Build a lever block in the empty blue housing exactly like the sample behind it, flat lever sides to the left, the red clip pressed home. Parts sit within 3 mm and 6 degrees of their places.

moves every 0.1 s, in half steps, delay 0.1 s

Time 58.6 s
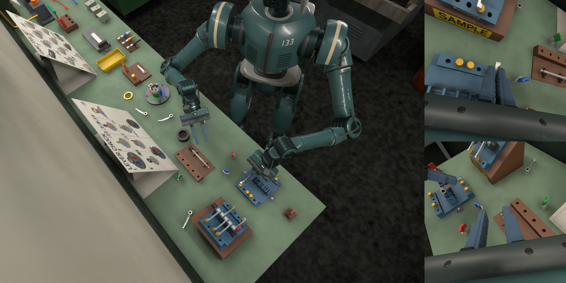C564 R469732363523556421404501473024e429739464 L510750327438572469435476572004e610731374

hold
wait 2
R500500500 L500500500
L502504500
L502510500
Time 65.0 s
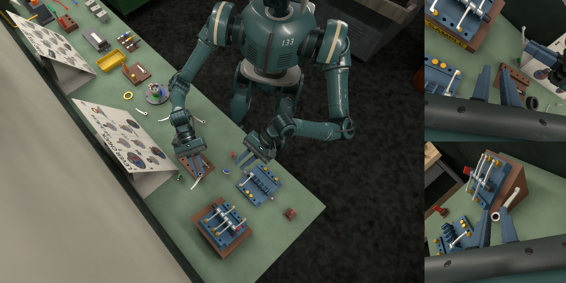C564 R471726332531547417406526479015e441739440 L504721334431563463429453553016e600728371

R543438576493504477500 L482442514519488528500
R546438574491504477500 L479452508519486528500
R547442562491504477500 L472468501519486526500
R546462520491504477500 L467488492517488524500
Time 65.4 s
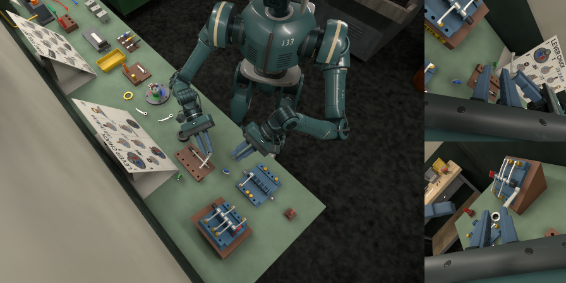C564 R479714346535537414410538480015e440743445 L500711336424554464435436540016e597729371

R543486475491504477500 L465504488516490520500
R531504455494502481500 L471512487512492516500
R521508462495502489500 L479510489507494511500
R508504481496500496500 L488506497503496506500
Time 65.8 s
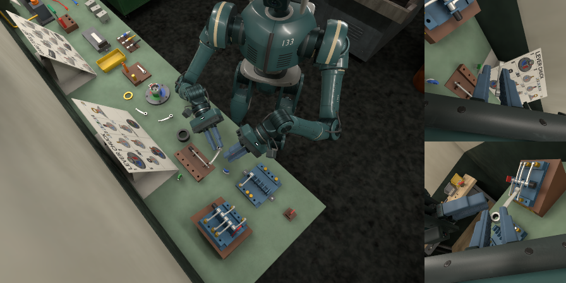C564 R488710345537527411416550480015e447747443 L494710334419547464443423527016e592732374

R503502494
hold
hold
L483508492
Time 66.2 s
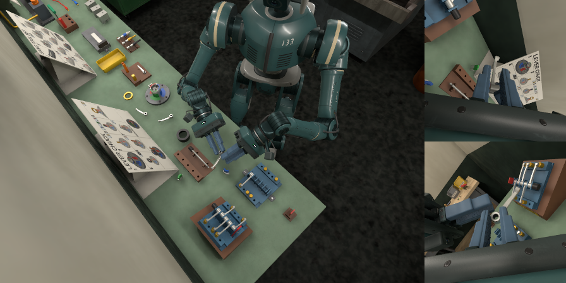C564 R489711342538525411417551479015e449747442 L492711334419545463445421525016e591733374

L465516486500502500500
L459520485502504500500
L469516486
L483510492
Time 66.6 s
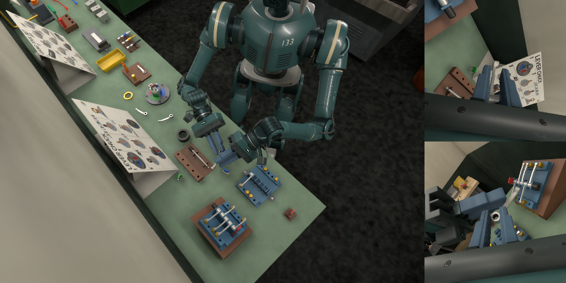C564 R489711342538525411417551479015e449747442 L486714331418545465445420525016e587733375

L494504497
hold
L500502500500500500484
hold
L500500500
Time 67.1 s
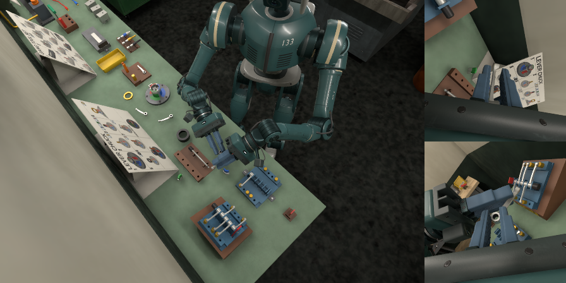C564 R489711342538525411417551479015e449747442 L484715331418545465445420525016e585733375

hold
hold
hold
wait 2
R500500500500500500515
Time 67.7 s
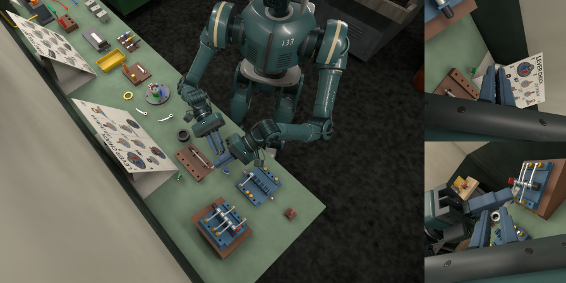C564 R489711342538525411417551479015e449747442 L484715331418545465445420525004e585733375

R500500500500500500509
hold
hold
R495496511
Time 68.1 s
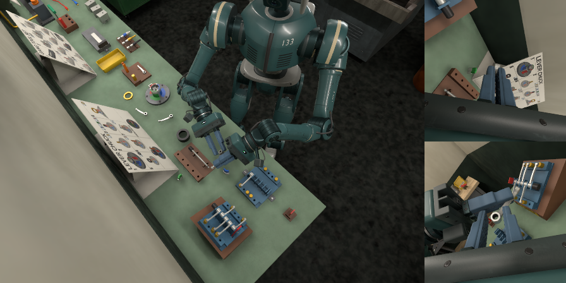C564 R489711342538525411417551479024e449747442 L484715331418545465445420525004e585733375

R486490531
R476496548501500506500 L506502501498502498500
R467512557504498517500 L516506502495504495500
R466530550507496525500 L534510504489506491500
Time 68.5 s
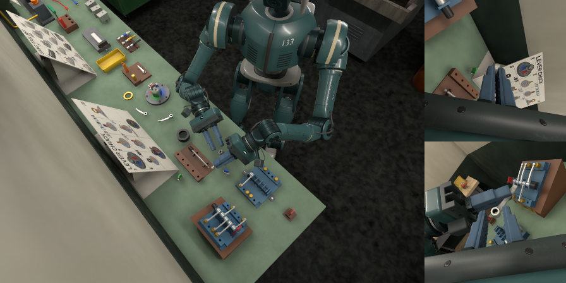C564 R486710348537526411416550479024e446747446 L485715331418546465445421526004e586732375

R468542534508494531500 L550516504482508486500
R471548523510492533500 L562518505478510483500
R474548519510492533500 L568520506476512481500
R472550519510494535500 L570522508474512479500
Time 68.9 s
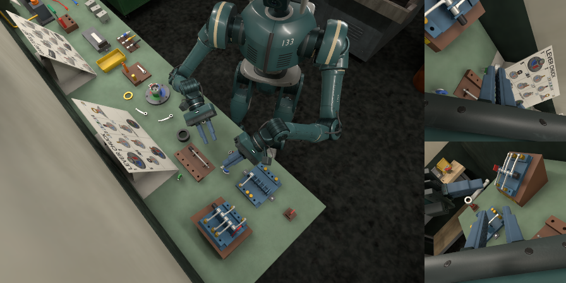C564 R479717356534538414408533478024e437744455 L494718331420549464440430538004e595733374

R471550521508494535500 L570522508474512479500
R474546519508494531500 L568522506474514479500
R476540515507494527500 L570522506474514479500
R483530510506496521500 L570522506474512481500
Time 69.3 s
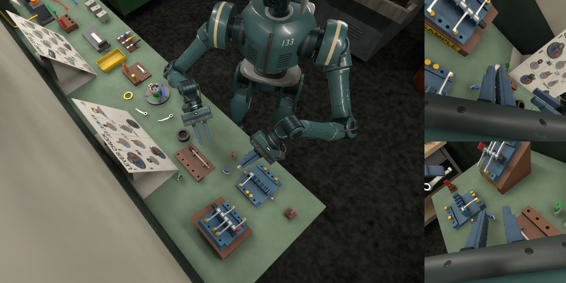C564 R473728360527551418404511475024e432741460 L509722333425553461435448556004e610733375

R489520507504498515500 L568522504474512481500
R493510505 L570522504474512479500
L570522506474512479500
R500502500500500500500 L568522506476512481500
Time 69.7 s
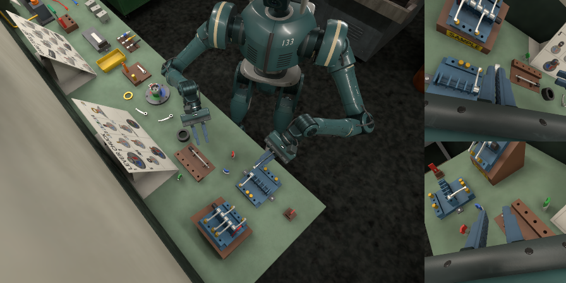C564 R470732362523556421404501473024e430739463 L524726334429556457435470569004e625731379

R500500500 L566522504476512481500
L558518503478510483500
L546514505484508486500
L532508504489506491500
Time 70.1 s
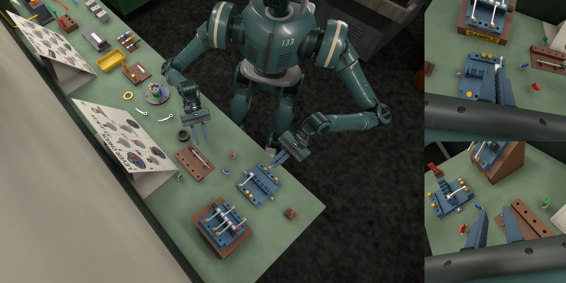C564 R470732362523556421404501473024e430739463 L537730335433557453438492578004e639727385

L520504500493504495500
L510504501496502498500
L504502500
hold
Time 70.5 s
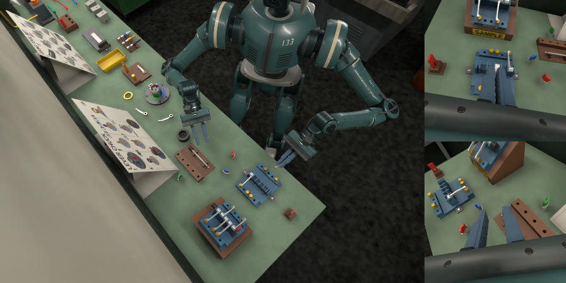C564 R470732362523556421404501473024e430739463 L542731335434558452441500580004e644725388

hold
B498498500
B492492500
B483484501
B474476501
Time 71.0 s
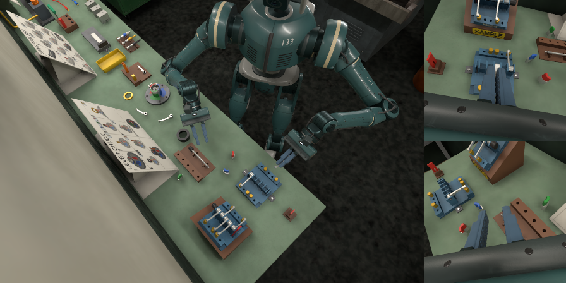C564 R469732364523557421404501473024e428739467 L541732337434558452441499580004e643725392

B469470501
B467468501
B469470502
B473475502
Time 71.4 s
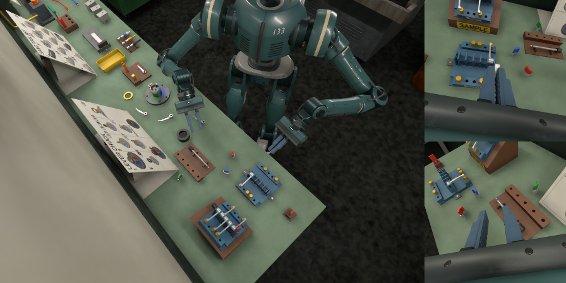C564 R463732378523556421404501473024e422739479 L535731352434558451440500580004e637725405

B480481501
B489489500
hold
hold
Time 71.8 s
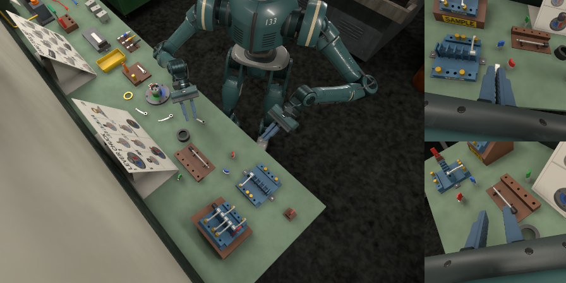C564 R458732390523556421404501473024e417739490 L530731363435558451440500580004e632725416

hold
hold
hold
hold
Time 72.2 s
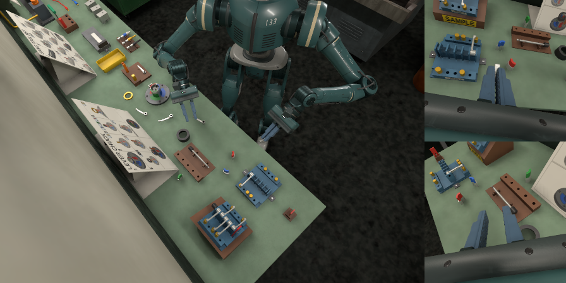C564 R458732389523556421404501473024e417739490 L530731363434558451440500580004e632725416

hold
L496506483502500500500
L490512465506498503500
L481518441510496503500
L478522427512496503500
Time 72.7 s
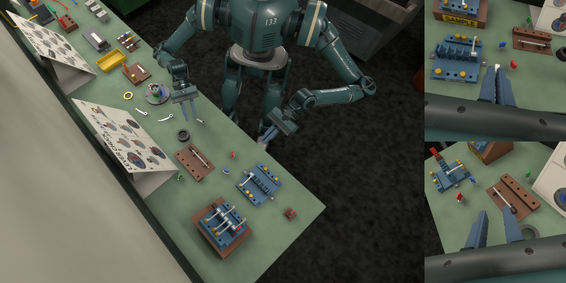C564 R458732389523556421404501473024e417739490 L529733359434558452440498580004e630726415

L476524417513496506500
L472528412513496506500
L472528410513494506500
L472528410513494506500
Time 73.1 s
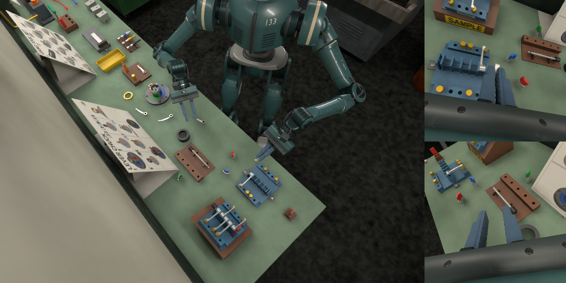C564 R458732389523556421404501473024e417739490 L524738343434560456438488578004e619728408

L474528414513494506500
L475528421512496503500
L483534440510496503500
L491538461
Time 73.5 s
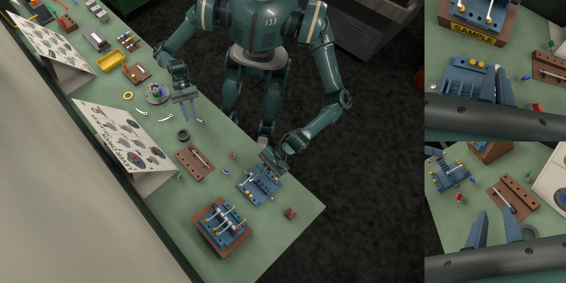C564 R458732389523556421404501473024e417739490 L518744325433562460436478574004e605728402

L498540482502498500500
L499534494
L500522500
L500508500
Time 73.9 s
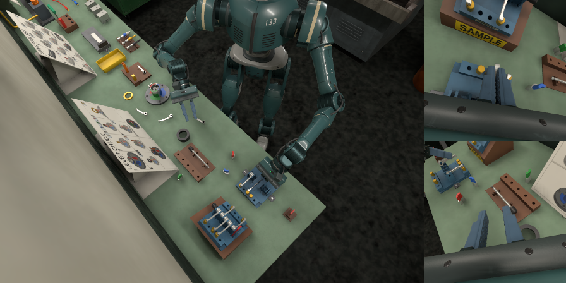C564 R458732389523556421404501473024e417739490 L517752319433563461435476572004e599729401

hold
hold
L500500500
L500504500
L502508498
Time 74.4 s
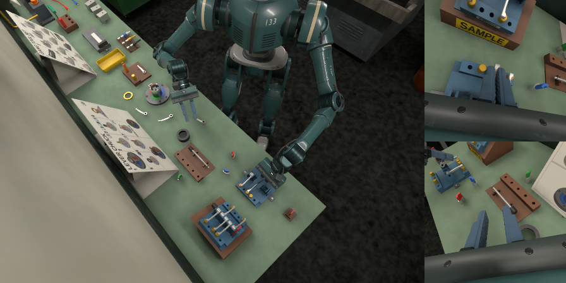C564 R458732389523556421404501473024e417739490 L517753319433563461435476572004e599729401

L502508498
L502506498
L500506498494500497500
L500506500489500491500
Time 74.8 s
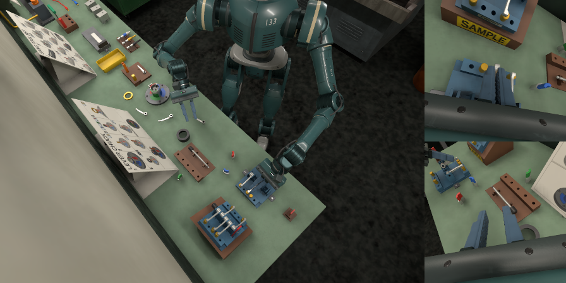C564 R458732389523556421404501473024e417739490 L517755319433563461435476572004e599729401

L500508502484500486500
L500508502480500484500
L500510500482500484500
L500510500487500486500
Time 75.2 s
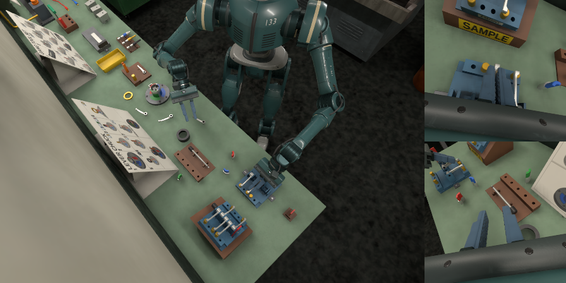C564 R458732389523556421404501473024e417739490 L517756319438564454434490574004e600730402

L500510500491500491500
hold
L500506502
L500506500
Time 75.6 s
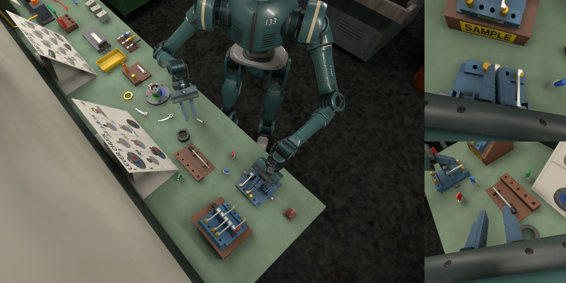C564 R458732389523556421404501473024e417739490 L517757319443564449433500575004e600730402

hold
R502504502502498500510
R506514515506492503500
R511524527509484505500
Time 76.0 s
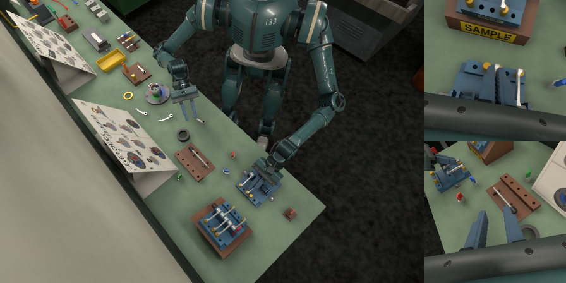C564 R458732389524557421404501472030e417739490 L517757319442564449433500575004e600730402

R515536542513476508500
R520544553517470508500
R523550559519468508500
R522558555517470508500
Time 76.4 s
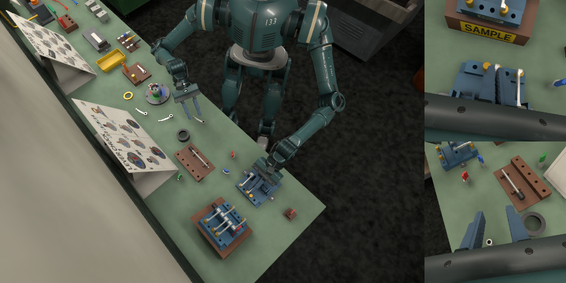C564 R461739398532565431409500457034e414737495 L517757319442564449433500575004e600730402

R519572541513474508500
R515576524511482505500
R511564507
R506544499502496500500
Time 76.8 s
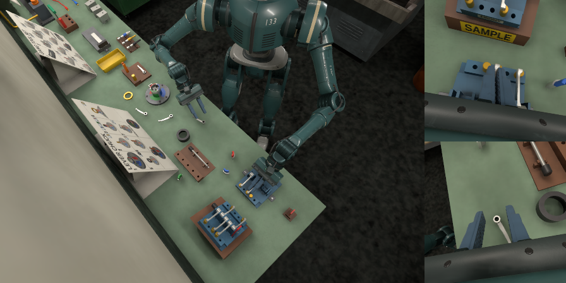C564 R465753407540573445419500442034e413736500 L517757319442564449433500575004e600730402

R502522496
R500506498500500500500
hold
hold
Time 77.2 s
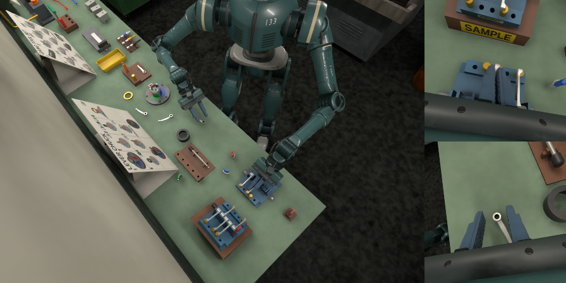C564 R466759406541573446420501440034e415738501 L517757319442564449433500575004e600730402

R503516494500496500494
R507534491500492500500
R507540493
R504532496500496500500
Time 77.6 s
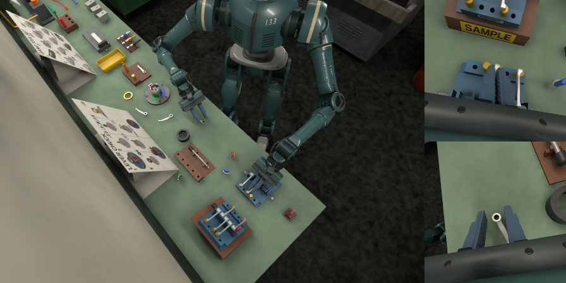C564 R467762406542574447421501438028e415739501 L517757319442564449433500575004e600730402

R502518498
hold
hold
R500500500500500500472 L500506500502500498514
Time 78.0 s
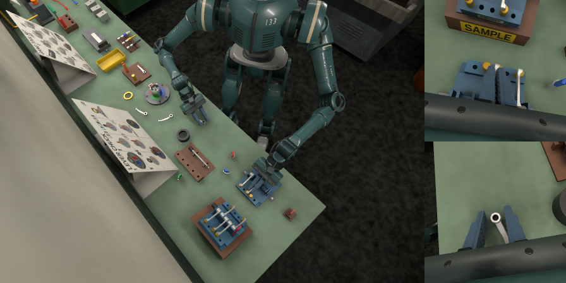C564 R467767405543574448423501437028e416740501 L517757319442564449433500575004e600730402

L500506500502500498505
hold
hold
hold
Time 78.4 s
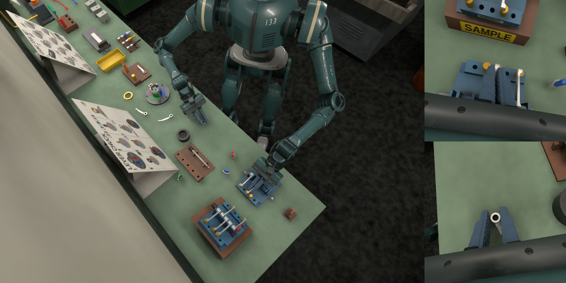C564 R467767405543573448423501437016e416740501 L517757319443564449433500575004e600730402

L500500500500500500500
hold
hold
hold
R498474502 L500486500
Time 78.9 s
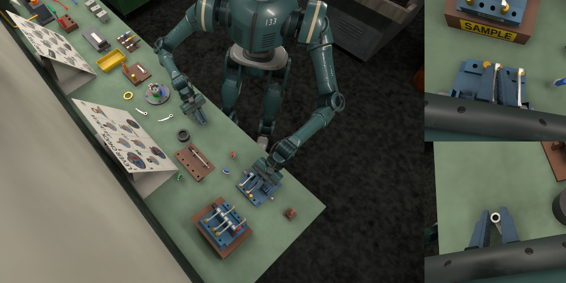C564 R467767405543573448423501437016e416740501 L517758319443564449433500575008e600730402

R498446502500502500500 L500472500
R503424494502510496500 L500456500
R508416483507516489500 L498446504500498500508
R511426471512522483500 L494442517506494503500
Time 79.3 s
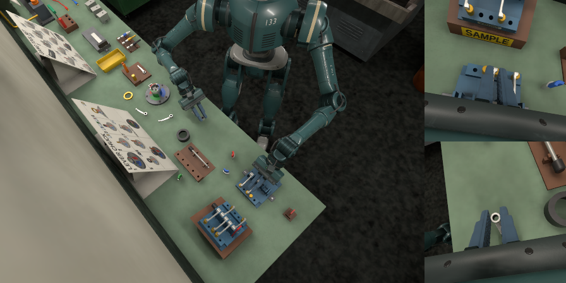C564 R468755404542573447420503440016e415738498 L517751319443564449433500574009e601729401

R512444463514528482500 L490448535511490505500
R517456460514530482500 L488454547515488508500
R517462460514530482500 L488460551515486510500
R517464458514532482500 L486464553515484510500
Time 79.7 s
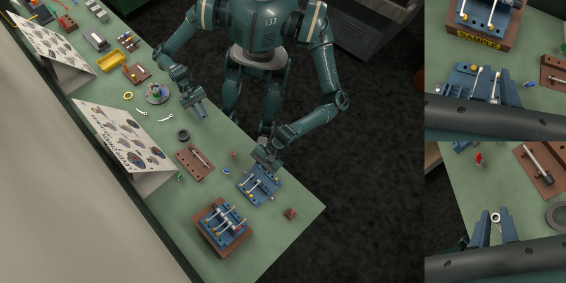C564 R471743397542573446411520458016e417738486 L515740327444566450428491569016e602726400

R517466458512532481500 L486466555517484510500
R517466460512530481500 L485464557517484510500
R515466459514530482500 L486464555517486510500
R515466459514530482500 L486462553517486510500
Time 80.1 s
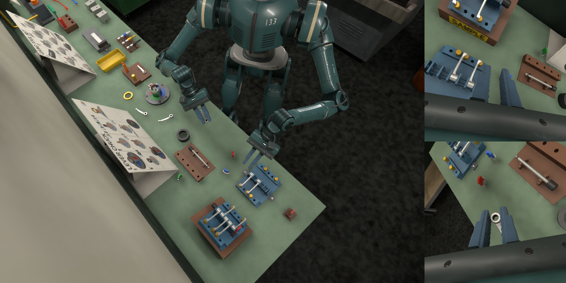C564 R474736388539573444408535482016e422738474 L513733339445568451422478558016e602727400

R517466460513530479500 L486462551517484510500
R517466460513530479500 L486464553515484510500
R515464457514532482500e537488446 L486464555515486510500
R517464458514532482500 L486466553517486510500
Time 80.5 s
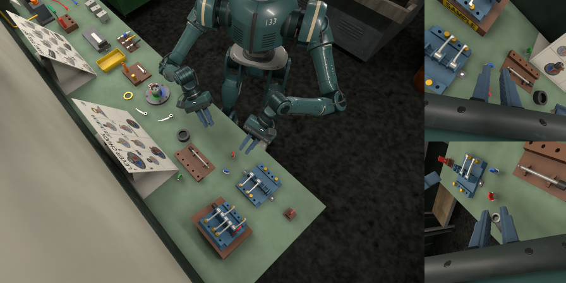C564 R478728380538573443413549506016e428735462 L510726350445569453418466546016e600726400

R517464458512530481500 L486466553517486510500
R517468460512530481500 L486464555517484508500
R517472462514530482500 L486464555517484508500
R517478462514532482500 L484466552517486510500
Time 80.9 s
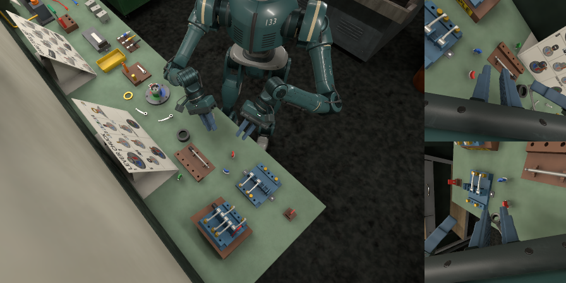C564 R482721371535574442425559530016e435732452 L507718362446571455416456531016e595725398

R517490462514530482500 L485472545515486510500
R518506464512530481500 L480484532515486510500
R518518466512530481500 L476500519515486508500
R516528470512528481500 L477516503513488508500
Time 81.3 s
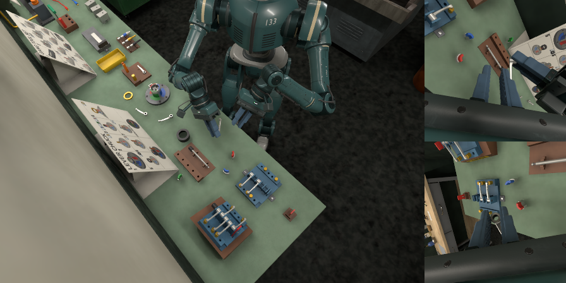C564 R485720363532575443442564551016e442728445 L503714370445572457417447517016e589724397

R513532473512524483500 L479522491509490505500
R511526479507520489500 L483522488507492505500
R508516487505514493500 L487516490506496503500
R505508495 L495510493504498502500
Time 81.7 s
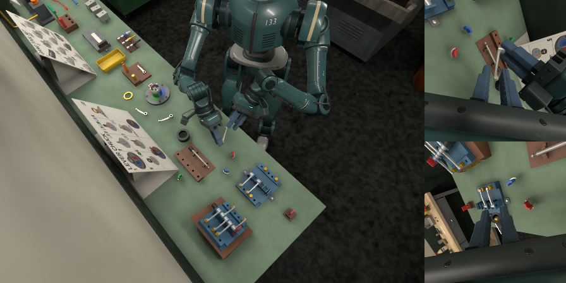C564 R488726358531576443459565564016e448730443 L499718369445573459418443507016e585727398

hold
L500500500
hold
L498502500
L489514493498500500500
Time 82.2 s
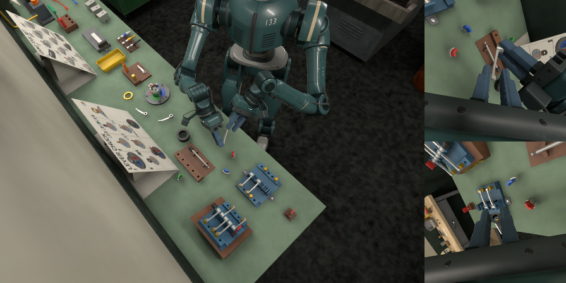C564 R489727357531576443460565565016e448730443 L499719368445573459419442506016e584727399

L478526483
L476530481
L478528483498502502500
L487516490
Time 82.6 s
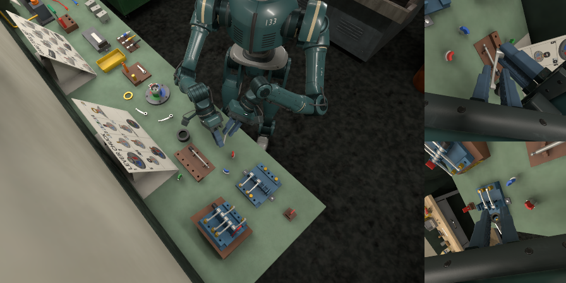C564 R488727357531576443460565565016e448730443 L495724365445572459419442507016e583729399

L496506498
hold
L500500500500500500484
hold
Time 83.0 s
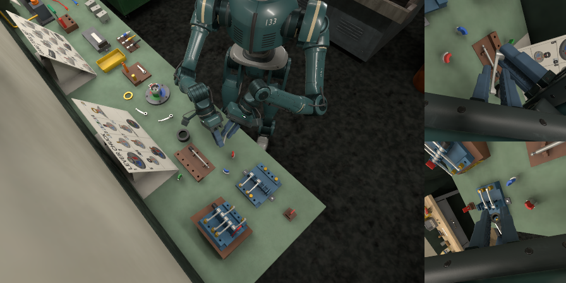C564 R489726357531576443460565565016e448730443 L494725365444572459419441508015e583730400

L500500500
hold
hold
hold
hold
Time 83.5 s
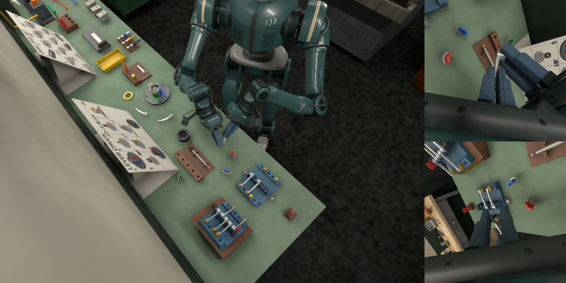C564 R488726357531576443460565565016e448730443 L494725365444572459419442508004e583730400

hold
R500502500500500498515
R500502500500500498508
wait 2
R490492501
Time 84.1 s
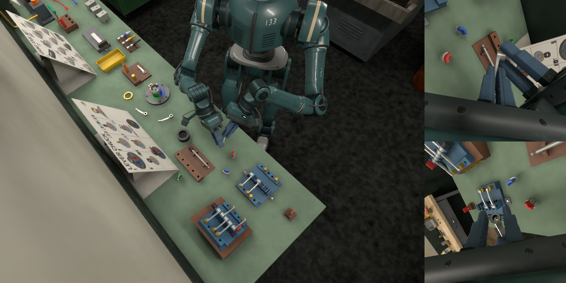C564 R488727357531576443461565565024e448731443 L493725365444572459419441508004e583730400

R470478502
R448472512500494504510 L507504495498502498500
R433478522499482508500 L516510486494506497500
R434490530497472510500e457496521 L531518475488514497500
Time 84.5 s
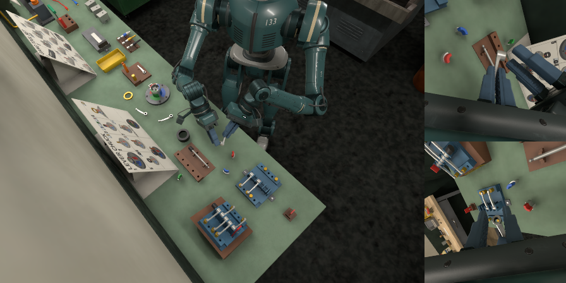C564 R483723358531576443459565564024e445729444 L494725364444572459419442509004e583730400

R443504536497468512500 L544524467483520494500
R453514537496466514500 L553530460479524493500
R456516535496466516500 L557534456479526491500
R456516535496466514500 L560534455477526491500
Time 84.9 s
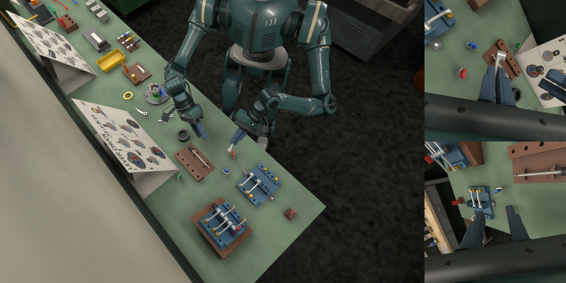C564 R470723365537578449441562552034e436729449 L502730358441569458419447526004e594731401

R455516537496464514500 L562534455477526491500
R455516537496464514500 L559534457477526491500
R453518537496464514500 L560534455477528491500
R453518537494466513500 L558536454477528491500
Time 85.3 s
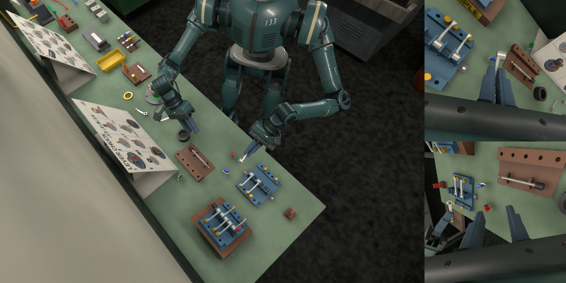C564 R461727373540580456424556532034e429728455 L515737348438566458423458549004e608731405

R453516537494466513500 L557534456477526493500
R453516537496466514500e464486532 L551536464481522494500
R453516537496466514500e464482532 L539540472485516494500
R453518537496464514500e468484530 L522544482491510495500
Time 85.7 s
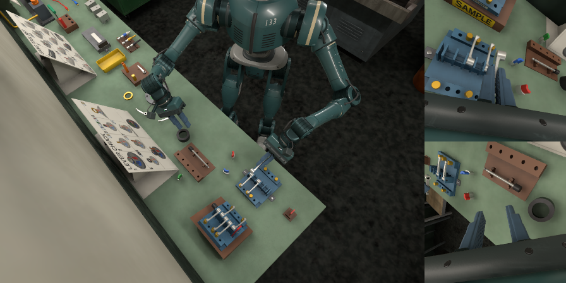C564 R451730381542583464413549510034e422727461 L526744339433563460432471568004e617730408

R453518537496464514500e468480532 L511544493
R453516537496466514500e466476532 L502532500498502500500
R451516537496466514500
R451516537496466514500e474482531
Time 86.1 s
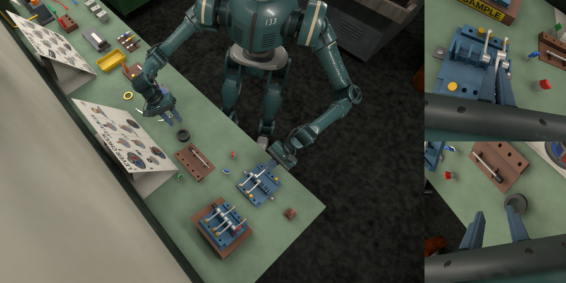C564 R441734389542586472409540486034e415723468 L529753336433563461435476572004e619732411

R451516537494464513500e472474533
R451516537494464515500 L500500500
R451518537496466516500
R452518535496466514500
